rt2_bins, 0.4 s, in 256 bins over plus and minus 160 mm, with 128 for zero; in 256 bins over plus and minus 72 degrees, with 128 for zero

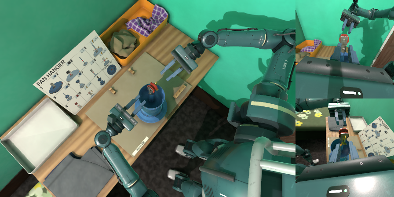R 382 -302 395, 50 70 -50, 86 -38 34, 26. L 446 -167 371, -38 -92 -1, -92 38 -13, 22. Base. Camera 347 18 1059, 10 -28 -95, -94 -34 0

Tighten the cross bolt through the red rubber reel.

0 111 104 144 128 128 128 194 141 159 129 128 128 128 204 128 128 128
